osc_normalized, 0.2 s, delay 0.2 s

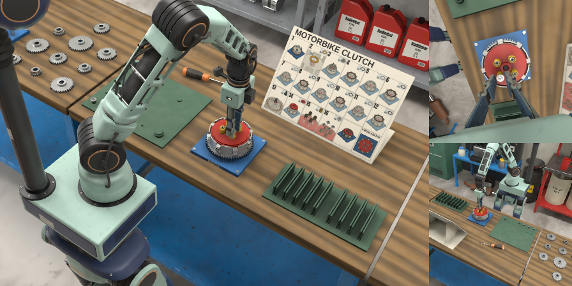R 450 -120 1000, 0 0 -100, 100 5 0, 25. Base. Camera -550 -662 2113, 59 36 -72, 56 -83 5

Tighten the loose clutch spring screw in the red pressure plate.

[0.001, 0.001, 0.003, -0.001, -0.001, 0.676, 0.64, 0.000, 0.000, 0.000]
